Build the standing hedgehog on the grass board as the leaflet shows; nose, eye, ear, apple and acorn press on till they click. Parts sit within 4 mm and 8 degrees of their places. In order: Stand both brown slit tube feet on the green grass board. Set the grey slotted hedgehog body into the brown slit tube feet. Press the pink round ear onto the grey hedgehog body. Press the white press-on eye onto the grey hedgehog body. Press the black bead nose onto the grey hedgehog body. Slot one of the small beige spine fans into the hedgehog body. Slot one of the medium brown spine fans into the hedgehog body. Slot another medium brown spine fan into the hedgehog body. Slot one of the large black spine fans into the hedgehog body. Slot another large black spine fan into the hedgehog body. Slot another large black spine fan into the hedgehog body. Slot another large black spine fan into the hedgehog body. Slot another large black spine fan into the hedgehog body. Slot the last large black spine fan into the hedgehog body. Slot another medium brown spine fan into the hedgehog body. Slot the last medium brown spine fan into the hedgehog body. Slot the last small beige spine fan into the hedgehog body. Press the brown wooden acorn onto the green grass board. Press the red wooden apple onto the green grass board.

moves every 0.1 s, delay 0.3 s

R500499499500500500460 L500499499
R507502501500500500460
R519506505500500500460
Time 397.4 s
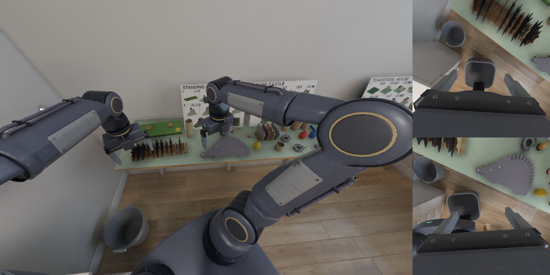C548 R510611347500600500583500555110e558536287 L431610328500600500583500555110e424538251 E467548

R533510510
R546515515
R552517517501500500466
R556517518
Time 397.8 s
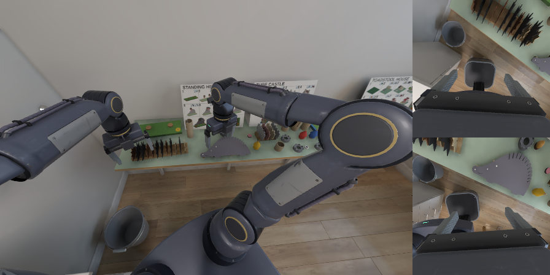C548 R516613349500600500583500555103e559536287 L431610328500600500583500555110e424538251 E467548

R557516518500499499500
R557518519500499499500
R555518519
R554516518
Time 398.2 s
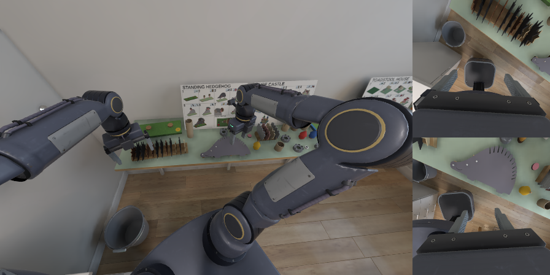C548 R538620357499600500583501555062e558536285 L431610328500600500583500555110e424538251 E467548

R555516519
R555518519
R556518520
R556518521501499500500
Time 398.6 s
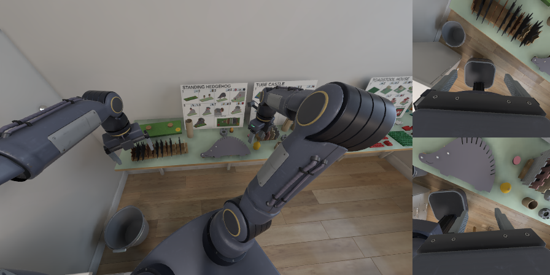C548 R563628365500600499583501556062e552535294 L431610328500600500583500555110e424538251 E467548

R556517521
R555516519
R554517517
R551520517
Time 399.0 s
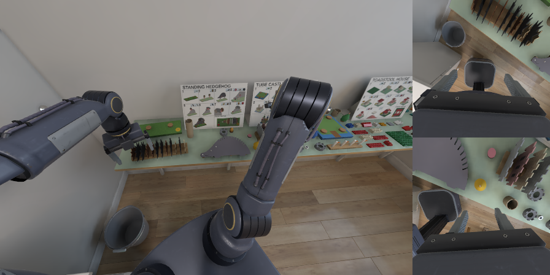C548 R587637375499600499582501557062e549541314 L431610328500600500583500555110e424538251 E467548

R536522513
R520523508
R506515503
R500505501
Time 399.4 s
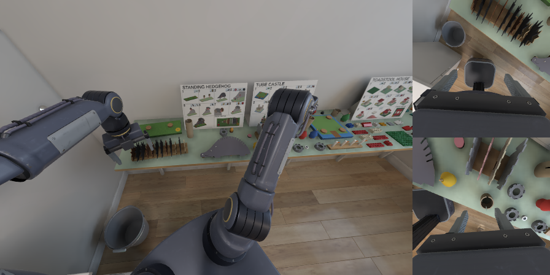C548 R610645382499600499582501557062e556556330 L431610328500600500583500555110e424538250 E467548

R499500499
hold
hold
hold
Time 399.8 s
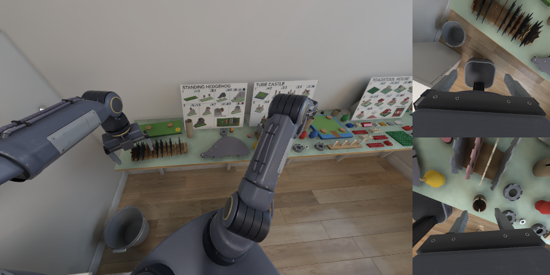C548 R613651384500600500582500557062e560562335 L431610328500600500583500555110e424538250 E467548

hold
R499498498
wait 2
R500500499
R498509498
R496520498
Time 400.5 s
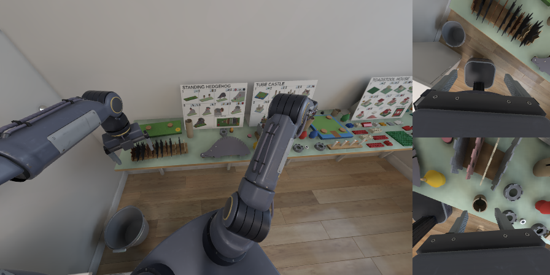C548 R613650384500600500582500557062e560561335 L431610328500600500583500555110e424538251 E467548

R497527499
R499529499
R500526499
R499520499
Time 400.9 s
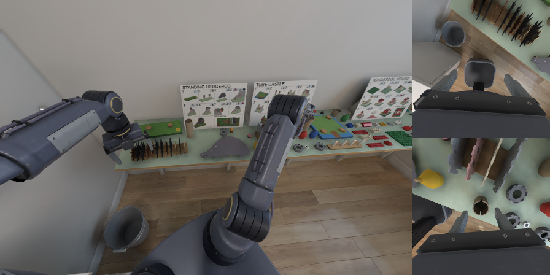C548 R612657384500600500582500557062e560563336 L431610328500600500583500555110e424538251 E467548

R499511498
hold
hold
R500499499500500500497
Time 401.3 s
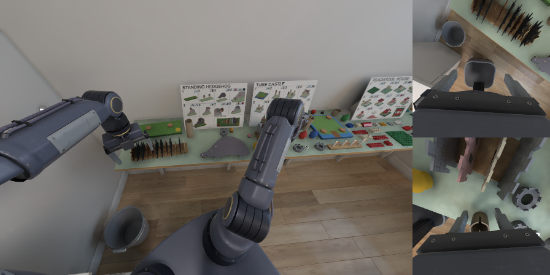C548 R612667384499600500582501557062e562568339 L431610328500600500583500555110e424538250 E467548

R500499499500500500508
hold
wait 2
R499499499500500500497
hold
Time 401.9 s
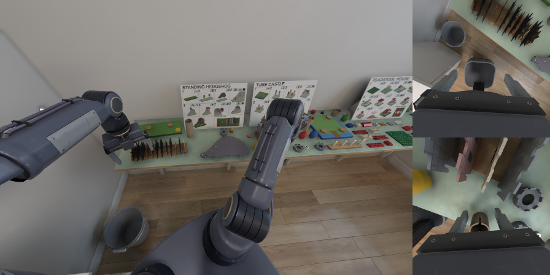C548 R612668384500600500582500557062e562568339 L431610328500600500583500555110e424538250 E467548

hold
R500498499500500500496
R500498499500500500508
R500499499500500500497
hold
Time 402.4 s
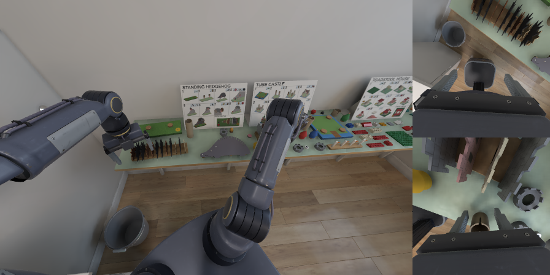C548 R612668384499600500582501557056e562568339 L431610328500600500583500555110e424538250 E467548

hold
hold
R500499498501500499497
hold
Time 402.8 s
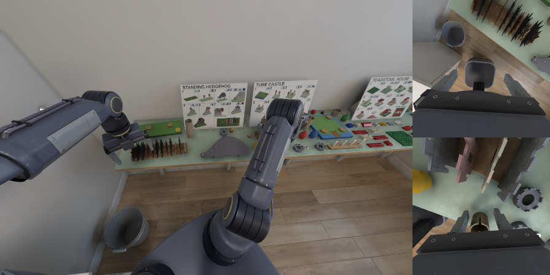C548 R612668384499600500582501557053e562568339 L431610328500600500583500555110e424538250 E467548

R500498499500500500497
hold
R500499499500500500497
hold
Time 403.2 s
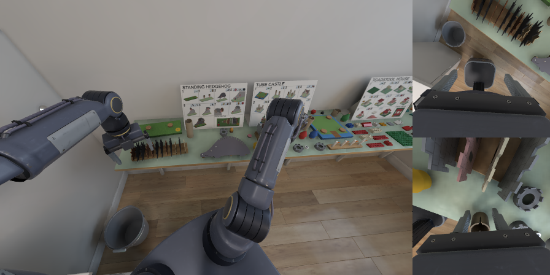C548 R612668383500600500582500557047e562568339 L431610328500600500583500555110e424538251 E467548

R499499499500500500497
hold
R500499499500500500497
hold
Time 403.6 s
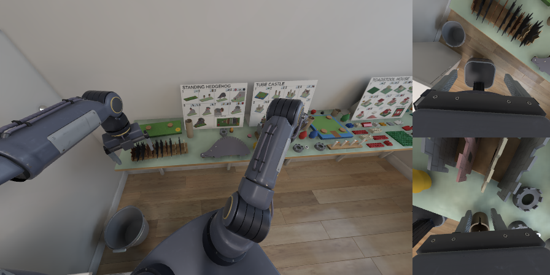C548 R612667384500600500582500557041e562568339 L431610328500600500583500555110e424538250 E467548

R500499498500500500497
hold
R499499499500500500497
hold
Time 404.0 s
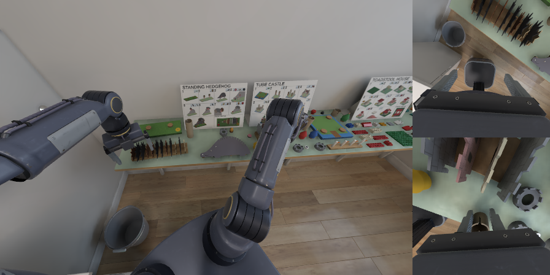C548 R612668384500600500582500557035e562568339 L431610328500600500583500555110e424538250 E467548

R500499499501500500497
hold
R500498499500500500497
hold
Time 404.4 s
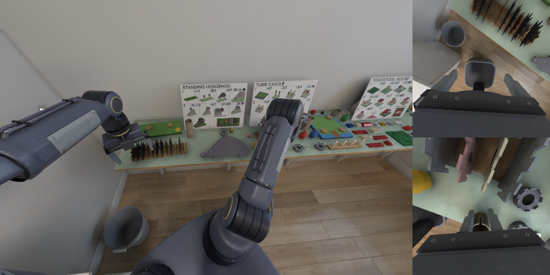C548 R612668384500600500582500557029e562568339 L431610328500600500583500555110e424538250 E467548

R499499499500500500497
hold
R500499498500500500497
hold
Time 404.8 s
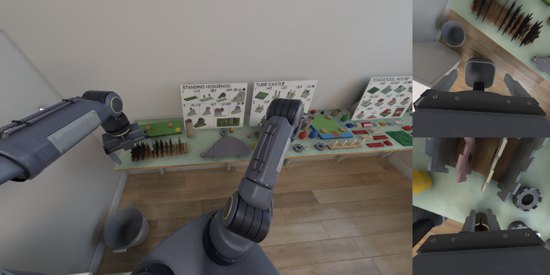C548 R612667384500600500582500557023e562568339 L431610328500600500583500555110e424538250 E467548

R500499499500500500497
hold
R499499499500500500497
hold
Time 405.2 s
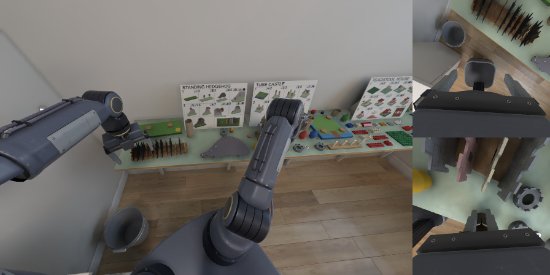C548 R612668384500600500582500557017e562568339 L431610328500600500583500555110e424538250 E467548

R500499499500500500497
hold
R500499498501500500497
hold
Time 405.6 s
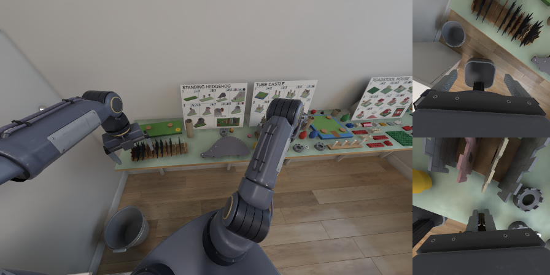C548 R612668384500600500582500557011e562568339 L431610328500600500583500555110e424538250 E467548

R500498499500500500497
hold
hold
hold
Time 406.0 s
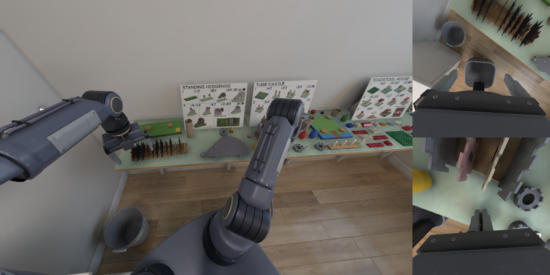C548 R612668383500600500582500557000e562568339 L431610328500600500583500555110e424538251 E467548

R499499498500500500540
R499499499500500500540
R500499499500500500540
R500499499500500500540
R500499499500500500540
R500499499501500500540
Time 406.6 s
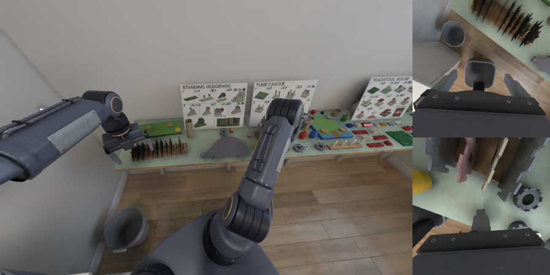C548 R612667384500600500582500557000e562568339 L431610328500600500583500555110e424538250 E467548

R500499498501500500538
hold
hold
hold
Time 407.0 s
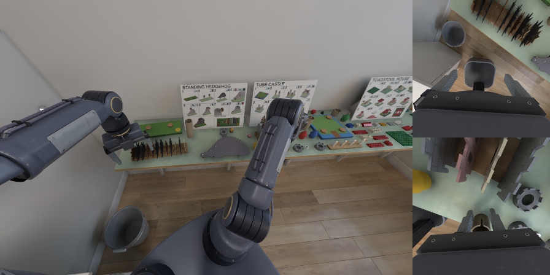C548 R612668384500600500582500557045e562568339 L431610328500600500583500555110e424538250 E467548

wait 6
R501499497
R503498493
R505498488
R507499485e501498498
R506500485
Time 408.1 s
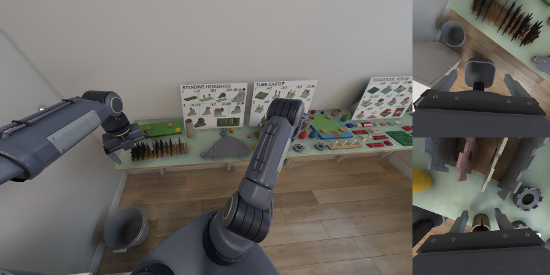C548 R612668383500600500582500557062e562568339 L431610328500600500583500555110e424538250 E467548

R505500488
R504499491
hold
hold
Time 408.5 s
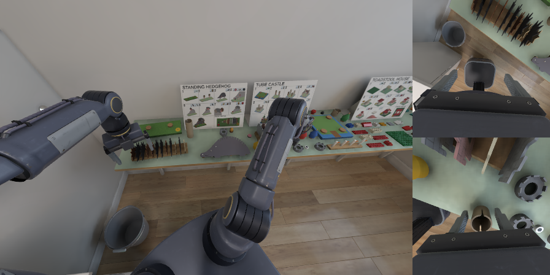C548 R615668378500600500582500557062e563566337 L431610328500600500583500555110e424538250 E467548

R500499499500500500497
R500499499500500500508
hold
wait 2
R499499498500500500497
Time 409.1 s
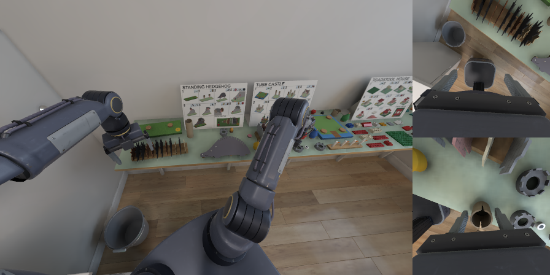C548 R616668376500600500582500557062e563566337 L431610328500600500583500555110e424538251 E467548

hold
R500499499
R500499499500500500496
hold
R500499499500500500497
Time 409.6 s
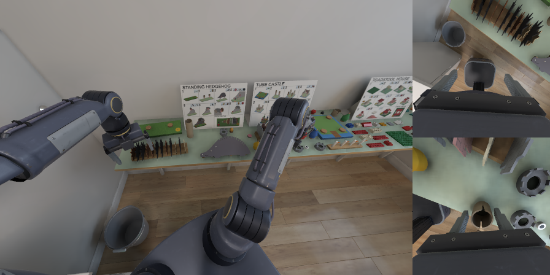C548 R616668376500600500582500557060e563566337 L431610328500600500583500555110e424538251 E467548

hold
R500499499500500500497
hold
R499498499500500500497
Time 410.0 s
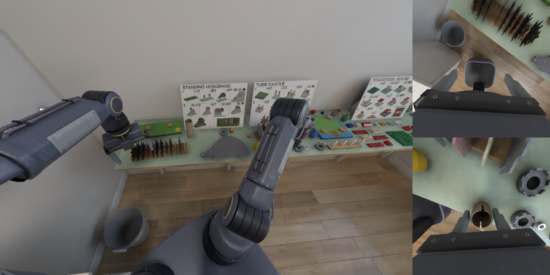C548 R616668376500600500582500557053e563566337 L431610328500600500583500555110e424538251 E467548

hold
R500499499500500500497
hold
R500499498501500500497
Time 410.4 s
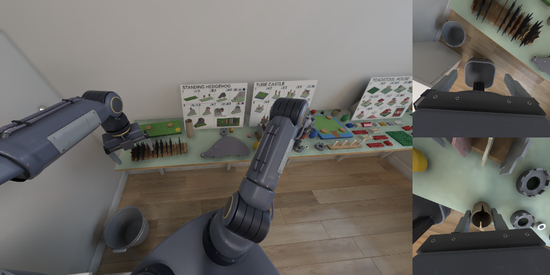C548 R616668376500600500582501557047e563566337 L431610328500600500583500555110e424538251 E467548

hold
hold
hold
R500487500
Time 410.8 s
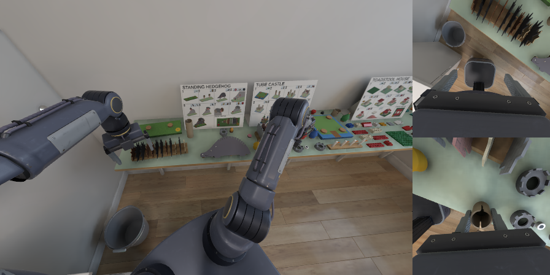C548 R616668376499600500582500557044e563566337 L431610328500600500583500555110e424538251 E467548

R500473500
R501461500
R500453500
R499449499
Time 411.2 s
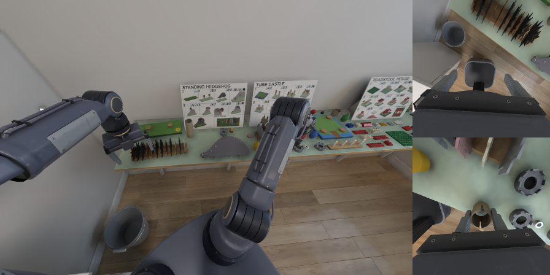C548 R616664376500600500582500557044e563565336 L431610328500600500583500555110e424538250 E467548

R499444499
R498446499
R499451498
R499462498
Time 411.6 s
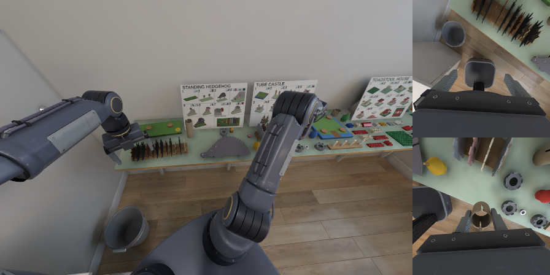C548 R616643376500600501582500557044e560557330 L431610328500600500583500555110e424538251 E467548

R500473498
R500486499
hold
hold
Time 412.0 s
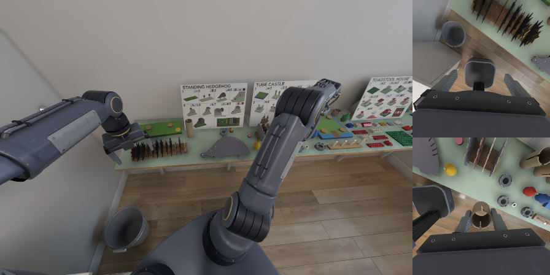C548 R616624376500600500582500557044e559552325 L431610328500600500583500555110e424538251 E467548

hold
hold
B500498499
B500493498
B500488497
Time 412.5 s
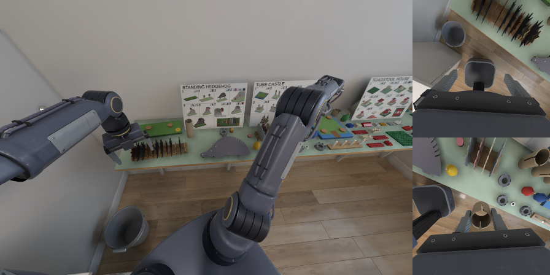C548 R616623376499600500582500557044e559551324 L431610328500600500583500555110e424538251 E467548

R501500499 B500484496
B499480494
B499475493
B499471492
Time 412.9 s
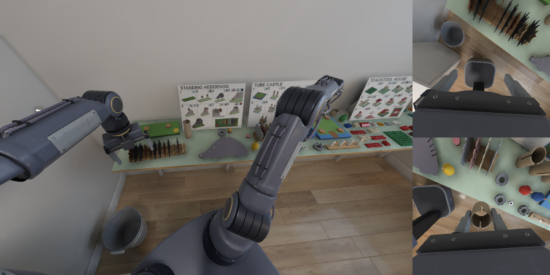C548 R616623376499600500582500557044e558551324 L431610328500600500583500555110e423538250 E467548

B500466490
B499462489
B499458488
B499454487
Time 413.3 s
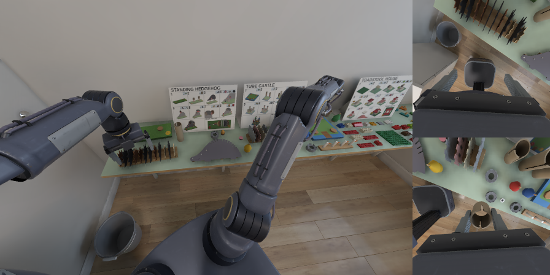C548 R616622376500600500582500557044e557551323 L431610328500600500583500555110e423538250 E467548

B499450485
B498448485
B498443484
B498441483
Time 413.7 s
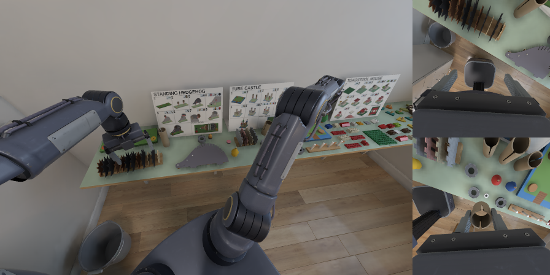C548 R616623376499600500582500557044e556551323 L431610328500600500583500555110e422538249 E467548

B498439482
L499500498 B498435481
B498434481
B498430480
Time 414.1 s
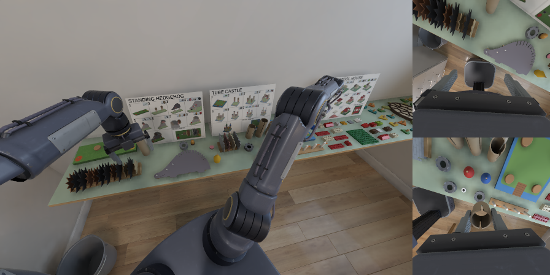C548 R616622376500600500582500557044e556551323 L431610328500600500583500555110e421538248 E467548

B498429480
B498428480
B498427479
B497425478
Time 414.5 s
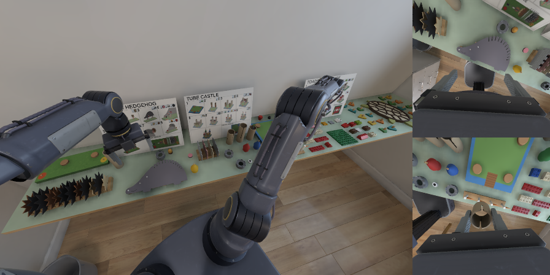C548 R616623376499600500582500557044e555551322 L431610328500600500583500555110e421538248 E467548

B497425478
B497427479
R498497498500500499500 B498424479
B498426479
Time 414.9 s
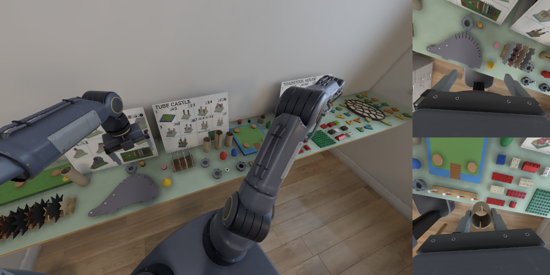C548 R616623376499600500582500557044e555551322 L431610327500600500583500555110e420538248 E467548

B497427479
B497428479
R499497497 B498428479
B498431480
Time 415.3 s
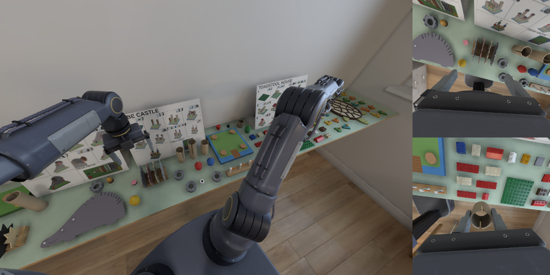C548 R616623376500600500582500557044e554551322 L431610327500600500583500555110e420538247 E467548

B498432481
B498435481
B498437482
B498439482
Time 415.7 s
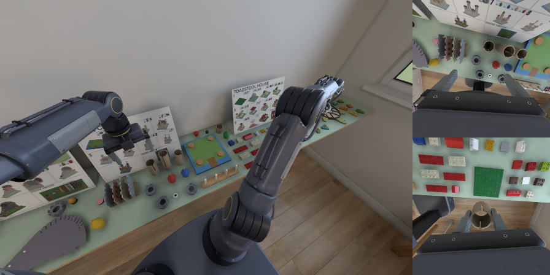C548 R616623376500600500582500557044e555551322 L431610327500600500583500555110e420538248 E467548

B498442483
B498444484
B499448486
B499453487
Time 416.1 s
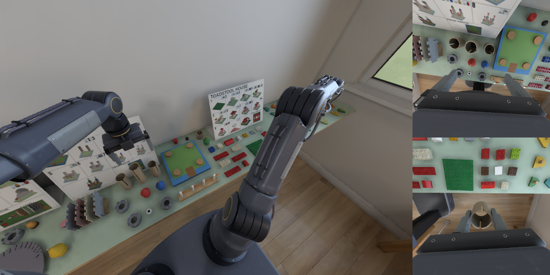C548 R616623376500600500582500557044e555551322 L431610327500600500583500555110e421538248 E467548

B499456487
B499459488
B499463489
B499467491
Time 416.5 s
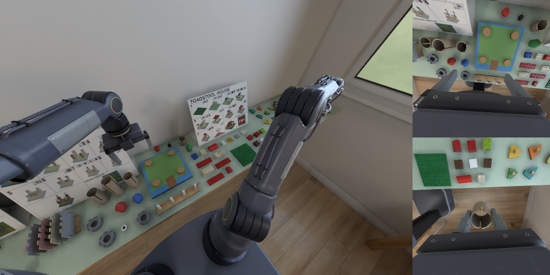C548 R615622376500600500582500557044e556551323 L431610327500600500583500555110e422538249 E467548

B499472492
B499476493
B500481494
B500486496
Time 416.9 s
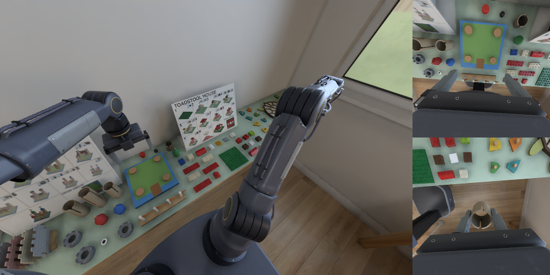C548 R615623376500600500582500557044e557551323 L431610327500600500583500555110e422538249 E467548

B500490497
hold
hold
hold
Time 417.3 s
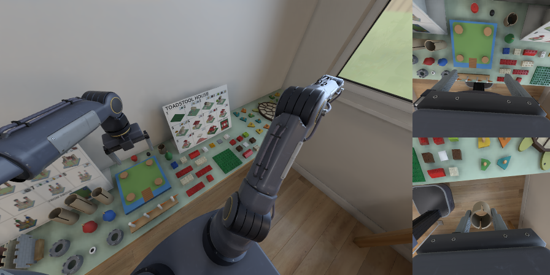C548 R615623376500600500582500557044e558551323 L431610327500600500583500555110e423538250 E467548

hold
hold
E502500
E519504
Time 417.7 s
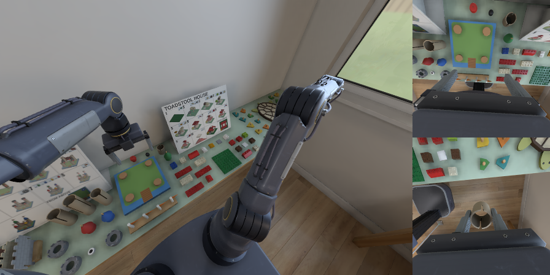C548 R616622376500600500582500557044e559551324 L431610328500600500583500555110e424538251 E467548

E548510
E580517
E601521
E603521
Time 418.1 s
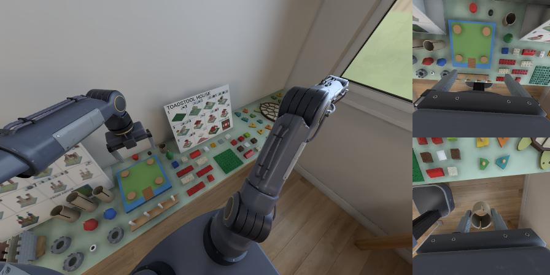C548 R621622372500600500585500553044e562551322 L435610330500600500586500552110e425538254 E469548

E585517
E552511
hold
hold
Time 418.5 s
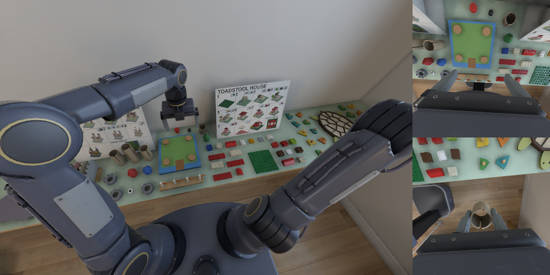C553 R667621313500600500599500515044e593549290 L480609349500600500599500513110e440536283 E492553

hold
hold
hold
hold
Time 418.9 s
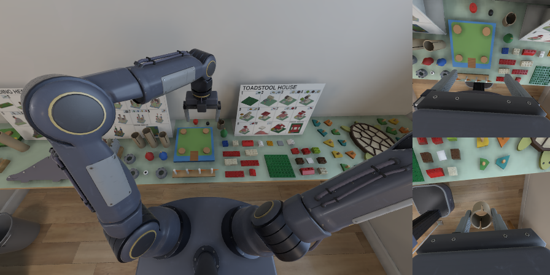C555 R676620291500600500600500502044e600549278 L495608351500600500600500500110e447536290 E500554

L505507509501501500460
L512516520503502500460
L519525531504503500460
L524530538505504499460
L527534541505505499474
L526534541506505499500
